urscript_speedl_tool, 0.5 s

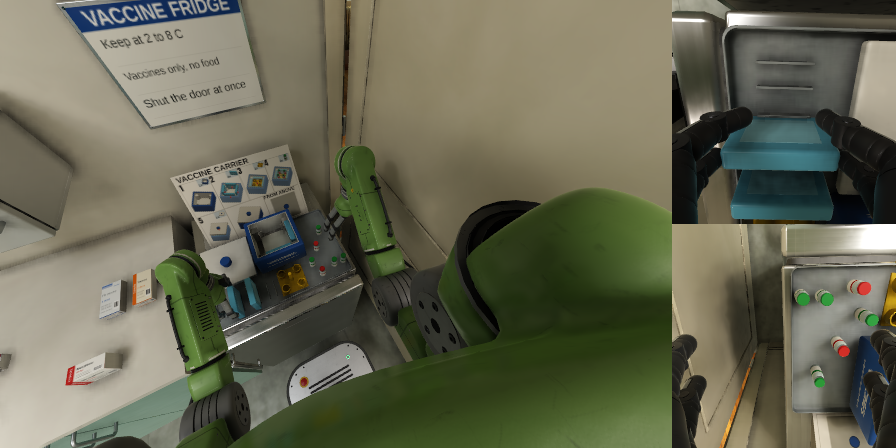R 44 605 408, 0 100 0, -90 0 -44, 126, tips 18 -74 147, 18 74 147, -18 74 147, -18 -74 147. L -351 734 199, 0 100 0, -44 0 90, 47, tips 18 31 147, 18 -32 147, -18 -56 147, -18 51 147. Base. Camera 1660, 0 83 56, 100 0 0

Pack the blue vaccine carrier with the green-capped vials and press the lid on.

speedl(in_tool([0.000, 0.000, 0.000, 0.00, 0.00, 0.00]), a=5) # right
rq_move(0) # right
set_thumb([0.000, 0.000, 0.000]) # right
set_index([0.000, 0.000, 0.000]) # right
set_middle([0.000, 0.000, 0.000]) # right
set_ring([0.000, 0.000, 0.000]) # right
speedl(in_tool([-0.017, 0.015, -0.129, 0.00, 0.00, -0.12]), a=5) # left
rq_move(162) # left
set_thumb([0.000, 0.000, 0.000]) # left
set_index([0.000, 0.000, 0.000]) # left
set_middle([0.000, 0.000, 0.000]) # left
set_ring([0.000, 0.000, 0.000]) # left
set_base([0.000, 0.000, 0.000])
